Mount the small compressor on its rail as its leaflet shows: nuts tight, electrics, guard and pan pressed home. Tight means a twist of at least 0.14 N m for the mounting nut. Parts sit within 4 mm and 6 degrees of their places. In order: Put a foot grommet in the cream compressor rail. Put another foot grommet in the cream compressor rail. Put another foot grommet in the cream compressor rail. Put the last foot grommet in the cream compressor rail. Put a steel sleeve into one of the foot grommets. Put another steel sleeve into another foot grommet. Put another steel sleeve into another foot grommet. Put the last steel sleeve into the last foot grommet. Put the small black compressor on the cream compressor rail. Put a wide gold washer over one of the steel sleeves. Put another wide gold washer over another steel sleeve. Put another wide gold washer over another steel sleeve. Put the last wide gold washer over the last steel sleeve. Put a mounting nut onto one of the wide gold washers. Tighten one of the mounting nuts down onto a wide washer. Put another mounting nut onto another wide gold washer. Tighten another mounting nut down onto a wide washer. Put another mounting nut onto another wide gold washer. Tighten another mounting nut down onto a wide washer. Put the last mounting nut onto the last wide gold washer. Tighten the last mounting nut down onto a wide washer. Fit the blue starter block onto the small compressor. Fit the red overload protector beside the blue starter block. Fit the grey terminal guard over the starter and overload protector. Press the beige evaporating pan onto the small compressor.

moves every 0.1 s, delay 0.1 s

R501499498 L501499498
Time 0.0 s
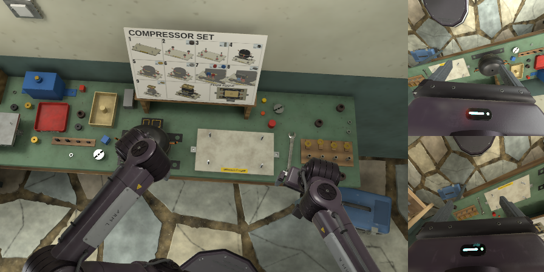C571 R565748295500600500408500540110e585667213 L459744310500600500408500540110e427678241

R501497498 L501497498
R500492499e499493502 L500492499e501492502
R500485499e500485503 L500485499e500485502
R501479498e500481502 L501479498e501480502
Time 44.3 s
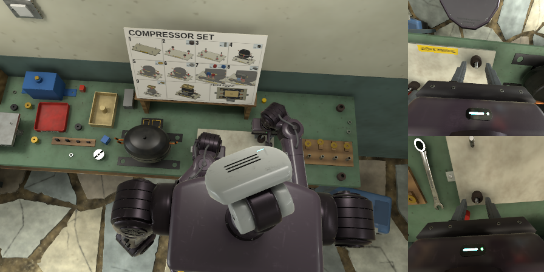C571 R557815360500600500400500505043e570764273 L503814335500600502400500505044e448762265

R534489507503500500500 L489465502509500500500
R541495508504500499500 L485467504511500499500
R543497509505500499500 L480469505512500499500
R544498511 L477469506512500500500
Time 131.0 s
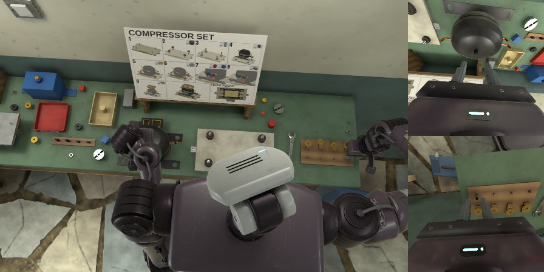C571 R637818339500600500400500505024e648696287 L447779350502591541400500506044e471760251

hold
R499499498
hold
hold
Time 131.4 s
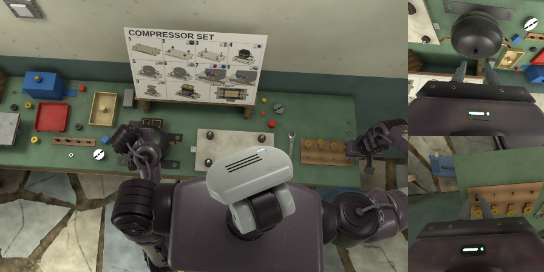C571 R637819339500600500400500505024e648696287 L447779350502591540400500506044e471760251

hold
R498499500
R497499500
hold
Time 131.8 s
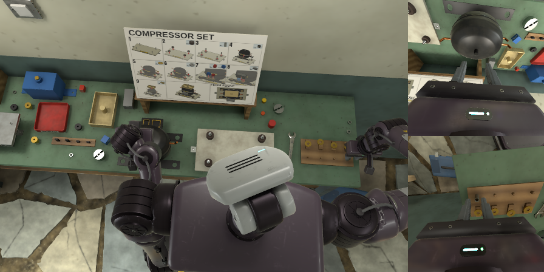C571 R637819340500600500400500505024e648696288 L447779350502591540400500506044e471760251

hold
hold
R499501499
R498502499
R497503499
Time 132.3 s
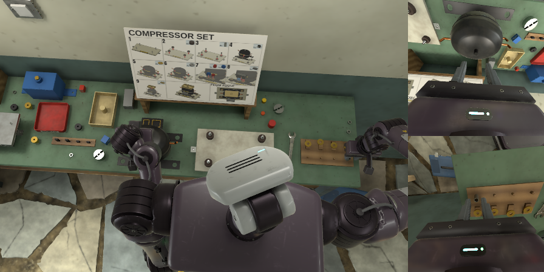C571 R636819339500600500400500505024e648696288 L447779350502591540400500506044e471760251

R498503499
R499505499
R499506499
R499506499
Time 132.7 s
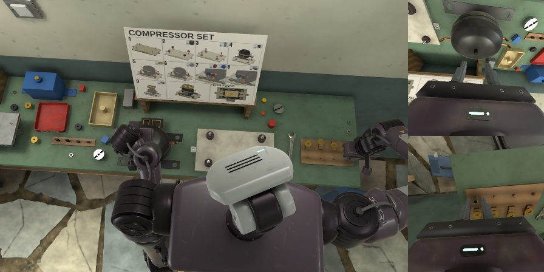C571 R636822339500600500400500505024e647697289 L447779350502591540400500506044e471760251

R499506499
hold
R499500499
hold
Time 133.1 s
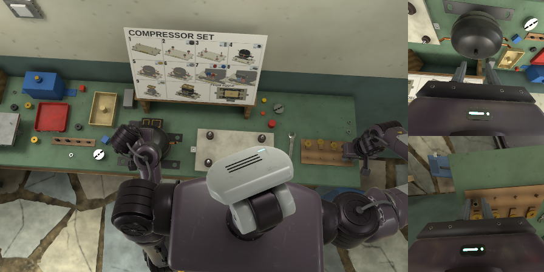C571 R636824339500600500400500505024e647698290 L447779350502591540400500506044e471760251

hold
R499499499500500500497
R499499499500500500496
R499499499500500500508
hold
R499499499500500500508
R499499499500500500497
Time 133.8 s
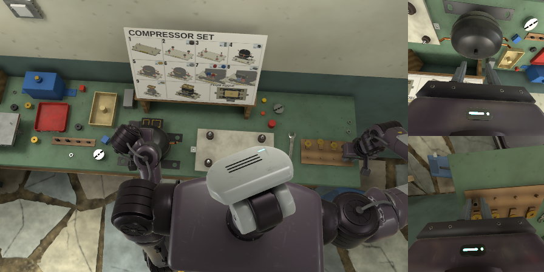C571 R636824339500600500400500505020e647698290 L447779350502591540400500506044e471760251

hold
hold
R499499499500500500497
hold
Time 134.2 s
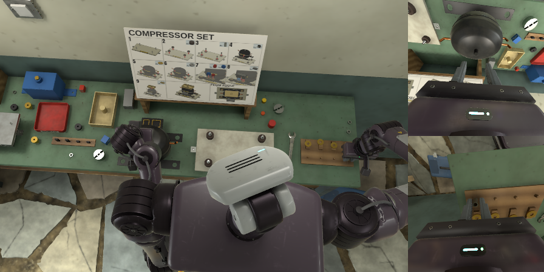C571 R636824339499600500400500505014e647698290 L447779350502591540400500506044e471760251

R499499500500500500497
hold
R499499499500500500497
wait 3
R499488499
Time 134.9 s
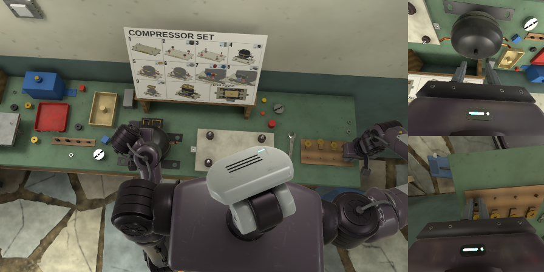C571 R636824339499600499400499506011e647698291 L447779350502591540400500506044e471760251

R499477500
R498469500
R495468499
R485477497500499499500
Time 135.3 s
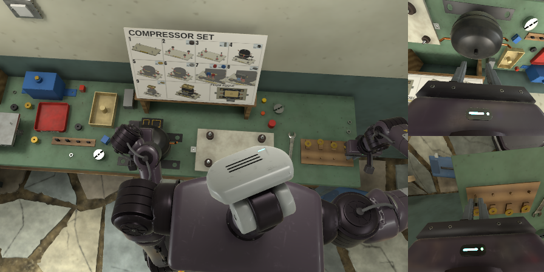C571 R636813339499600500400499506011e649694284 L447779350502591541400500506044e471760251

R473488497500497500500
R467494497500497500500
R464497496500497500500
R462497495500496500500
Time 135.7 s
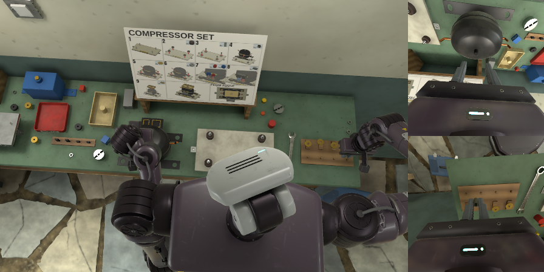C571 R626809338500600500400500502011e649694284 L447779350502591540400500506044e471760251

R462497495500496500500
R462498495500497500500
R462498495500497500500e494501520
R463497496500496500500e492502522
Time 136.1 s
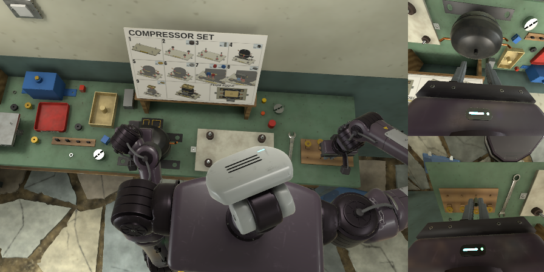C571 R607808336500600500400500496011e647696292 L447779350502591541400500506044e472759251

R463497497500496500500e491504523
R463497496500497500500e490505524
R462497496500497500500e488505525 Le497501500
R462498495500496500500e486506526
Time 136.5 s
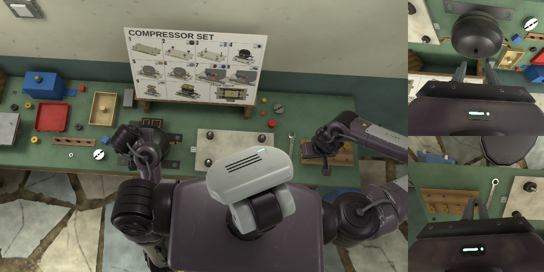C571 R591807335500600500400500491011e642698302 L447779350502591540400500506044e471760251

R462498496500496501500e483506527
R463498496500496501500
R463497496500497500500
R463497495500497500500
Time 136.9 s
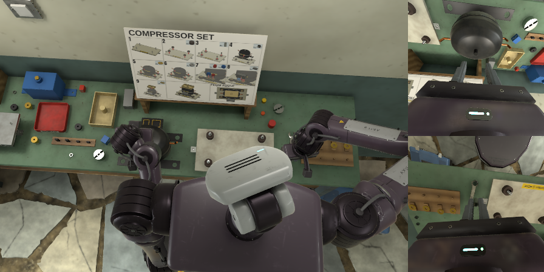C571 R574806334499600500401499485011e634701314 L447779350502591540400500506044e471760251

R463497495500496500500
R463498496500497500500
R466501496500498500500e472507524
R477507498 Le500499501
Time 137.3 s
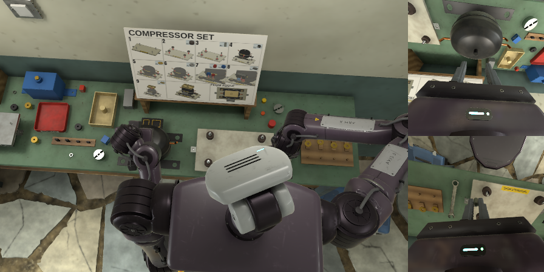C571 R558806332500600499402499480011e623705325 L446779350502591540400500506044e471760251

R489512500
R496509499
hold
hold
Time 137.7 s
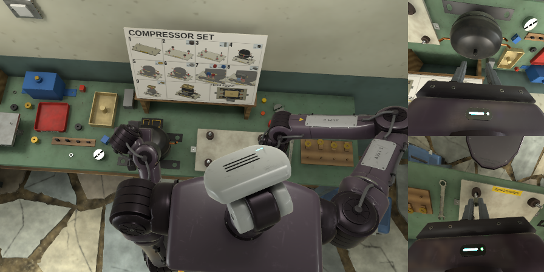C571 R553809332500600499402500480011e619707327 L446779350502591540400500506044e471759251

hold
R500501498
R500503498
R500503498
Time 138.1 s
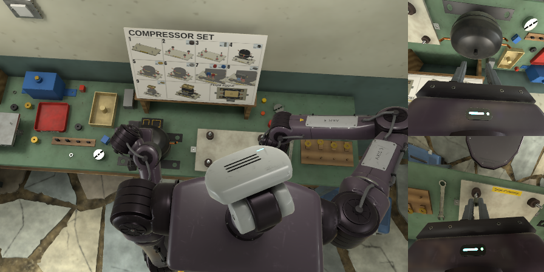C571 R553810332499600499402499480011e619707327 L446779350502591540400500506044e471759251

R500502498
R500502499
R500502499
hold
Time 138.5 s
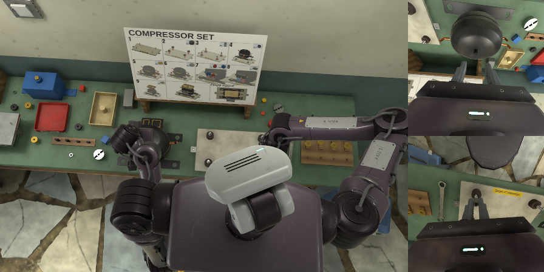C571 R553811332500600500402499480011e619708327 L446779350502591540400500506044e471759251

hold
R500500499
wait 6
R500500499
R500501499
